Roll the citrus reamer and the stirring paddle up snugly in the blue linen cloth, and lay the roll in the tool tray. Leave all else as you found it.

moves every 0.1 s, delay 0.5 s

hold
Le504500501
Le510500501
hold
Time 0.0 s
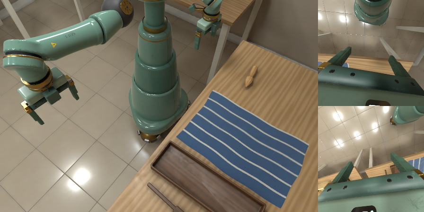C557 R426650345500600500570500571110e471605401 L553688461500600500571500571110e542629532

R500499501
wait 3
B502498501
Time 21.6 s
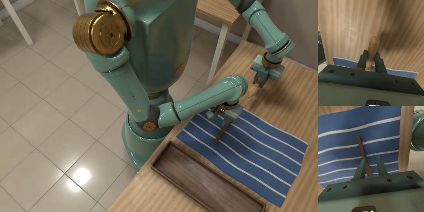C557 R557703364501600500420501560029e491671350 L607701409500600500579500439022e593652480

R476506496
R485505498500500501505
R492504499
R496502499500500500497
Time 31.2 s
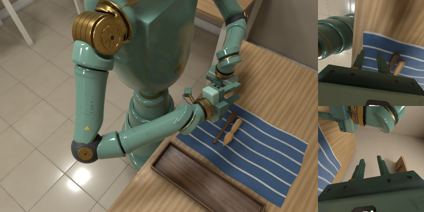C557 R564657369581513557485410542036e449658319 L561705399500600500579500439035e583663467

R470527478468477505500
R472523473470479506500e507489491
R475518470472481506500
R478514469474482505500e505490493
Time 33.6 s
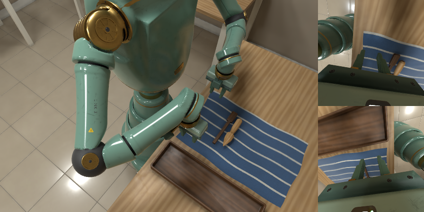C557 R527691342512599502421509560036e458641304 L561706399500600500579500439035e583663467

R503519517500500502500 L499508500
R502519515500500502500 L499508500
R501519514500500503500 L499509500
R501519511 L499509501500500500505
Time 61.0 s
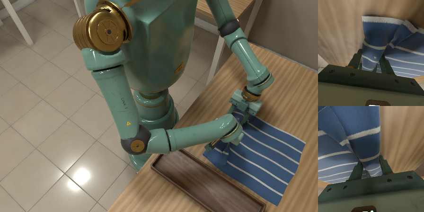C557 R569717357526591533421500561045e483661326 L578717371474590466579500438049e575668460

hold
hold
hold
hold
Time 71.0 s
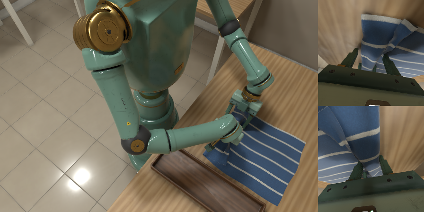C557 R569717357526591534420500560045e483661326 L579716371474591467579500439072e576668460

hold
hold
hold
hold
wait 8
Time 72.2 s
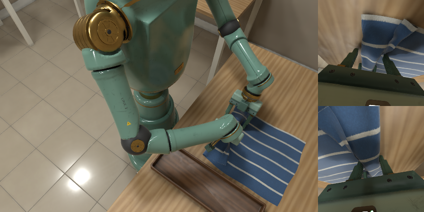C557 R569717357526591534420500560045e483661326 L579717371474591466579500439072e576668460

hold
hold
hold
hold
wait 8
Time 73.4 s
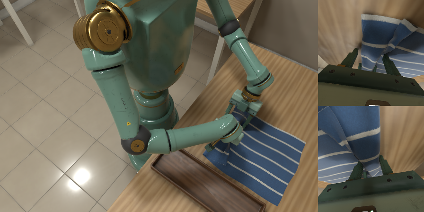C557 R569717357526591534420500560045e483661326 L578717371474591466579500439072e576668460

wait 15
R499500500501500501500 L499499500499500499500
R499499501501500502500 L499499501498500498500
R498497502503500504500 L499498501497500496500
R497495503504500506500 L498497501495500494503e493506510
R496493504506500508500 L497495502493500492500
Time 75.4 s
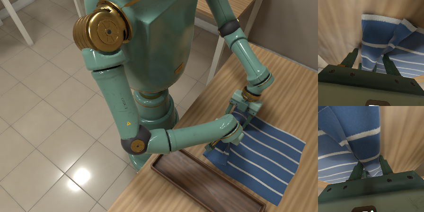C557 R569717357526591534420500560045e483661326 L578717371474591466579500439072e576668460

R495493505507500509500 L497494503492500490497
R494492504508500510500 L497493502491500488500
R493492504509500512500 L497494502491500487497
R494492505509500512500 L497494502491500487500
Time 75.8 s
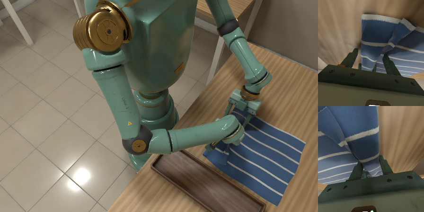C557 R568716357522590537420495560045e484661326 L578716371478590463579494439072e575668462

R494493506509500512508 L497494503491500487497
R493493506509499511500 L497494503490500487500
R493493505509499511500 L497494502490500487497
R493494505509499512500 L497495502490500488500
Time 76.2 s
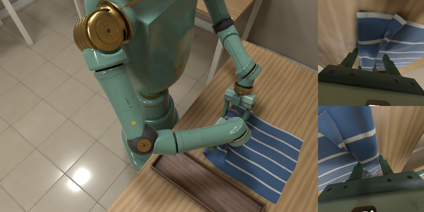C557 R566713359510588546422478559045e488658325 L577713372492588453577475441070e571671468

R493494504509499512500 L497496502490500488497
R493495505508499512508 L497497502490500487500
R494495505508500511500 L497498503490500487497
R495496504508500511500 L497498503491500488500
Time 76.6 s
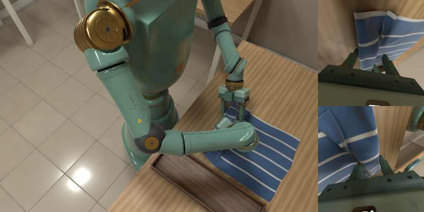C557 R563711361496582557428458555046e494656325 L576711373508580441570453446065e566673477

R495497504508500510500 L497498502491499488497
R495498503506500509500 L497498502492499490500
R495499503505500507500 L497499502494500492500
R497499502503500504500 L498499501496500495500
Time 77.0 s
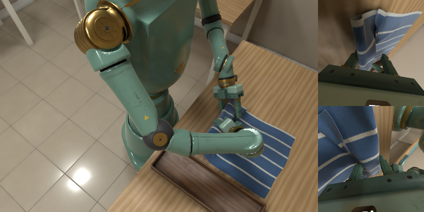C557 R561708363481572567437439548046e499653327 L574709374521569430560434454059e560674484

R499499501502500503500 L499499501498500497500
hold
L499500501500500499503
hold
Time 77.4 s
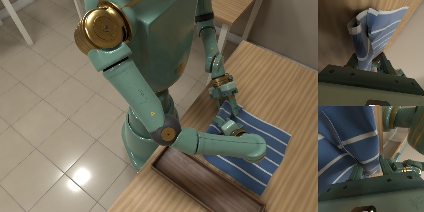C557 R558707365472561574446426541046e505651329 L573709375531556423549421463056e553675489

L499500500500500500497
hold
hold
hold
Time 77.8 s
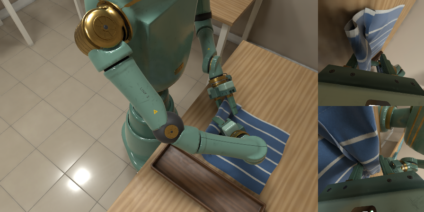C557 R558707365470558576449423539046e507651331 L573709375533552422545418465057e550675491

hold
hold
L500499500500500500503
hold
L500500500500500500497
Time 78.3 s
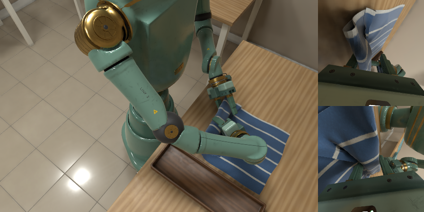C557 R558707365470558576449423539046e507651331 L573709375533552422545418465056e550675491

hold
hold
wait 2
L500499500500500500497
hold
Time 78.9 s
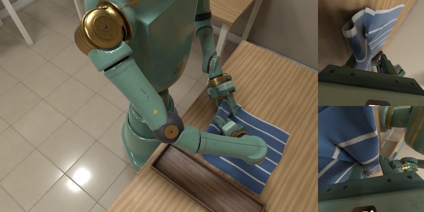C557 R558707365470558576449423539046e507651331 L573709375533552422545418465054e550675490

L500500501500500500497
hold
L499500500500500500497
hold
L500499500500500500497
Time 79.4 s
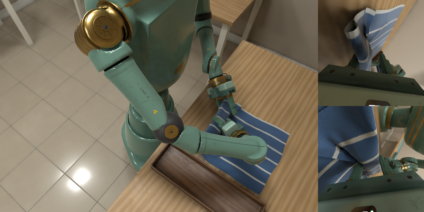C557 R558707365470558576449423539046e507651331 L573709375533552422545418465051e550675490

hold
L500499500500500500497
hold
L499500500500500500497
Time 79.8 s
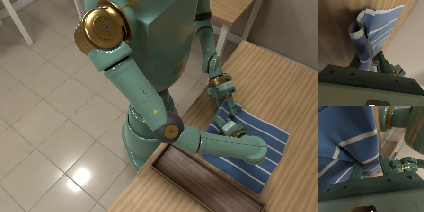C557 R558707365470558576449423539046e507651331 L573709375533552422545418465045e550675491

hold
L500500501500500500497
hold
L500499500500500500497
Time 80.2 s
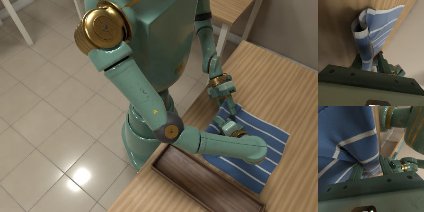C557 R558707365470558576449423539046e507651331 L573709375533552422545418465039e550675490

hold
L499499500500500500497
hold
L500500500500500500497
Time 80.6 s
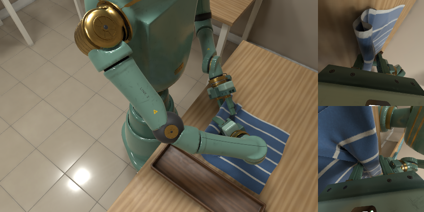C557 R558707365470558576449423539046e507651331 L573709375533552422545418465033e550675490

hold
L500500500500500500497
hold
hold
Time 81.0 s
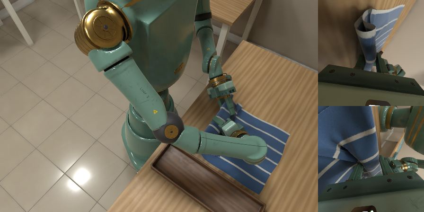C557 R558707365470558576449423539046e507651331 L573709375533553422545418464028e550675490

hold
hold
R499500501500500500522
hold
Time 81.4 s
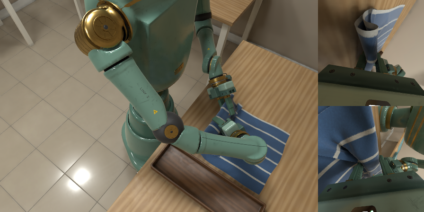C557 R558707365470558576449423539046e507651331 L573709375533553422546418465025e550675490

L500499500500500500497
L500499500
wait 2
R500499500500500499500
R500500500499500498500 L499500501501500501500
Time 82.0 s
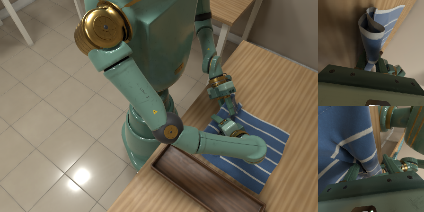C557 R558707365470558576449423539068e506651331 L573709375533553422545418464025e550675490

R500500499497500496500 L499500501503500504500
R500500499495500493500 L499500500505500507500
R501501500493500490500 L499501500507500510500
R501503500491500488500 L499501501509500513500
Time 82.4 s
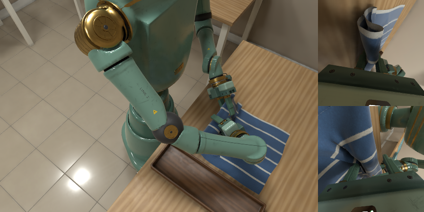C557 R558707365470558576449423539068e506651331 L573709375533553422545418464025e550675490

R502503499489500487500 L499502501510500514500
R502503499489500486500 L499502501511500514500
R502503500489500485500 L499502501511500515500
R501503500489500485500 L498502501511500515500
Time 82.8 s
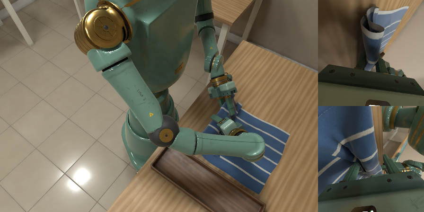C557 R558708365475565572443430543068e503652329 L573709375529559425551424460025e552675489

R502503499490500485500 L498503501511500515500
R502503499490500485500e480510501 L498502501511500515500
R502503499489500485500 L499502501511501515500
R502502499489500486500 L498501501511501515500
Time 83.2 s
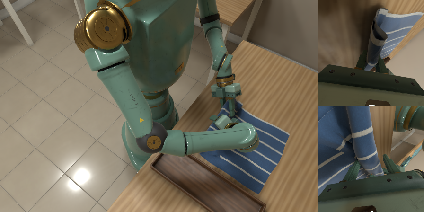C557 R559709365489579561431450552068e495655325 L572710376516574435565442450025e559674485

R502501499489500486500 L498501501511500515500e511496480
R502501499489500485500 L501499500511499514497
R502501499489500485500 L499501501511500515497
R502500500489500485500 L498500501511500515500
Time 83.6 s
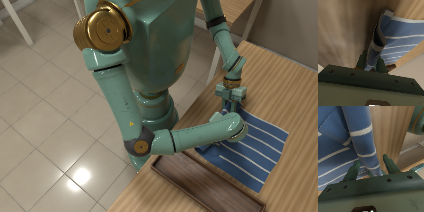C557 R560710364508588548423475558068e486658324 L572711376499585448575466443025e565673477

R502499500489500485500 L498499502511500515500
R502499500489500485500 L498498501511500515500
R502499499489500486500 L498497501511500515500
R501498499489500486500 L498497501511501515500
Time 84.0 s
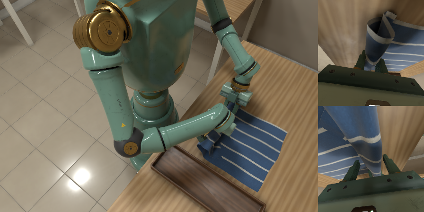C557 R561711363527591533420502560068e478661324 L571712376480590462579492439026e570671469

R502497499489500485500 L499497502511501515500
R502497499489501485500 L498497501512500515500
R502497499489501485500 L498496501512500514500
R502497499489500485500 L498496501511500515500
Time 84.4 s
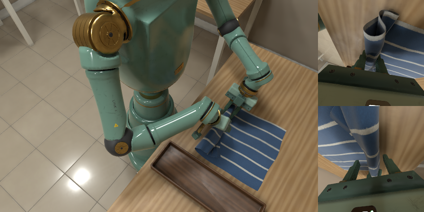C557 R562711363546587518423528558068e470665327 L570712377460589476578519440025e575668461

R502497499489500485500 L498496502511500515500
R502498499489500485500 L499497501511500515500
R501498499490500486500 L499497501510500513500
R500498500492500488500 L499497501508500511497
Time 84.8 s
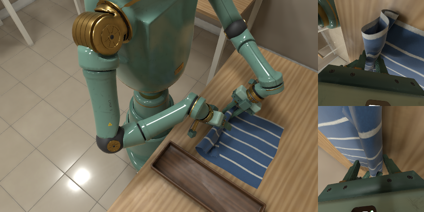C557 R563710363563577505432552551068e463668330 L570711377442581491571545446025e580663453

R500498500494500491500 L499498501506500508500
R501499500495500495500 L499499501504500505497
R501499500497500497500 L500499500502500503500
L500500500501500501497
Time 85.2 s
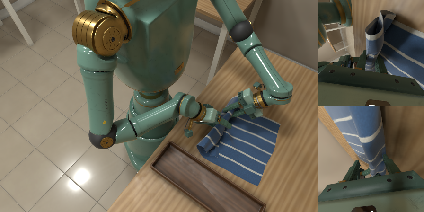C557 R564709362578562494445573541068e456670335 L569710377426567503559567455023e582658443

hold
L499500501500500500497
hold
R500500500 L500499500500500500497
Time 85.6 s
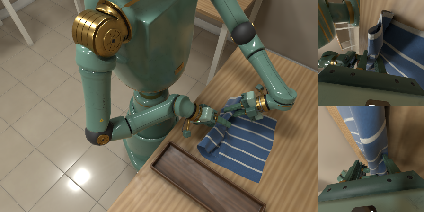C557 R564708362584553489453581535068e452672338 L569709378419559507552576460020e582654435

L500499500
L499499500500501500497
hold
L500499500500500501497
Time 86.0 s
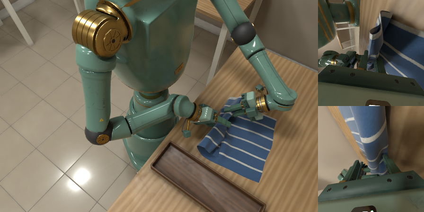C557 R564708362585552489454582534068e452672339 L569709378419558508551576461018e582654435

hold
hold
hold
L499500501
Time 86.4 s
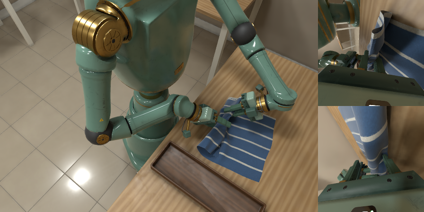C557 R564708362585552489454582534068e452672339 L569709378419559508551576460016e582654435

hold
hold
hold
hold
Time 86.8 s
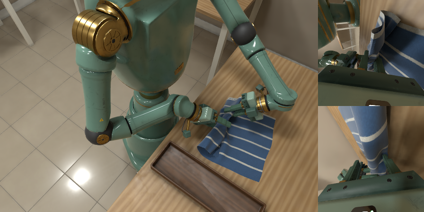C557 R564708362585552489454582534068e452672339 L569709378419558508551576460016e582654434

hold
hold
hold
hold
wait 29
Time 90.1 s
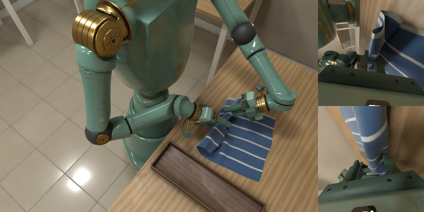C557 R564708362585552489454582534068e452672339 L569709378419558508551576460016e582654435

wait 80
R498499500
R497498501501500501504
R494497501502500503500
R492496501503499504500
R490495502504498506500
R488493503504498507500 L500499500
R487492502504498508500
R487492502505497509500 L501499499501499500500
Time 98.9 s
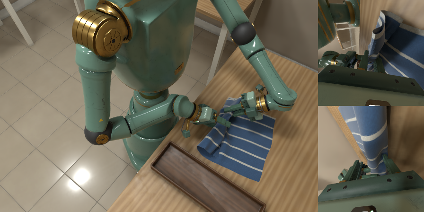C557 R564708362584552489454582535069e452672339 L569709378419558508551576460016e582654435

R488492502506497509500 L502500498501498500500
R490492502506497509500 L503500497500498500500
R492491501506497509500 L504500497500497500500
R493491501505497509500 L504500497500496500500
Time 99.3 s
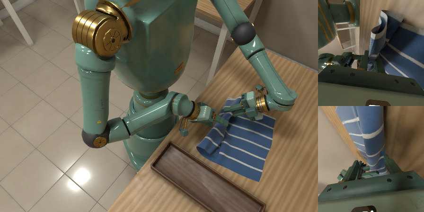C557 R560706363580560494447576538072e450669335 L569709378419558508551576460016e582654435

R495491500505498509500 L505500497500495500500
R497492499506498509504 L505501498500495500500
R499492498506497509500 L505502498500496500500
R500492496506497509500 L504503498500496501500
